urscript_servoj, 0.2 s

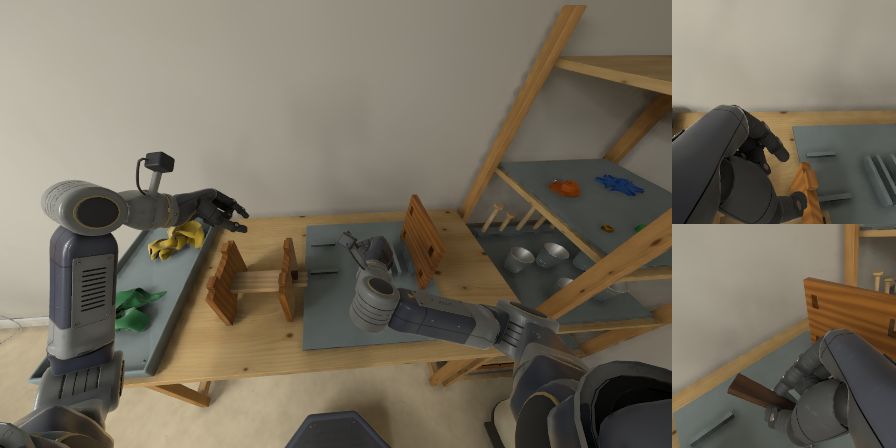R joints 37 50 -96 122 -13 -101 135, 492 -93 1041, 67 36 -65, 56 -82 12, 4, tips 16 33 124, 16 57 125, 6 45 65, -10 42 58, -21 41 53. L joints 49 53 -37 110 64 -93 53, 496 175 1152, 4 -69 -73, -99 -14 8, 20, tips 15 -23 125, 15 -72 125, 6 -43 74, -10 -40 66, -21 -40 59. Torso joints 630. Base. Camera 116 -6 1496, 72 -6 -69, -8 -100 0
servoj([0.6543, 0.8641, -1.6741, 2.1227, -0.2350, -1.7563, 2.3522]) # right
rq_move(246) # right
set_thumb([0.016, 0.033, 0.124]) # right
set_index([0.016, 0.057, 0.125]) # right
set_middle([0.006, 0.045, 0.065]) # right
set_ring([-0.010, 0.042, 0.058]) # right
set_little([-0.021, 0.041, 0.053]) # right
servoj([0.8609, 0.9176, -0.6518, 1.9158, 1.1188, -1.6196, 0.9240]) # left
rq_move(203) # left
set_thumb([0.015, -0.023, 0.125]) # left
set_index([0.015, -0.072, 0.125]) # left
set_middle([0.006, -0.043, 0.074]) # left
set_ring([-0.010, -0.040, 0.066]) # left
set_little([-0.021, -0.040, 0.059]) # left
set_torso([0.630])
set_base([0.000, 0.000, 0.0000])

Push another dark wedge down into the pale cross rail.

servoj([0.5557, 0.8832, -1.6445, 2.1077, -0.2831, -1.7435, 2.3860]) # right
rq_move(255) # right
set_thumb([0.017, 0.039, 0.122]) # right
set_index([0.017, 0.051, 0.124]) # right
set_little([-0.021, 0.042, 0.052]) # right
servoj([0.8154, 0.9440, -0.6520, 1.9227, 1.0877, -1.6674, 1.1296]) # left
rq_move(204) # left
set_index([0.015, -0.071, 0.125]) # left
set_little([-0.021, -0.040, 0.058]) # left
set_torso([0.629])
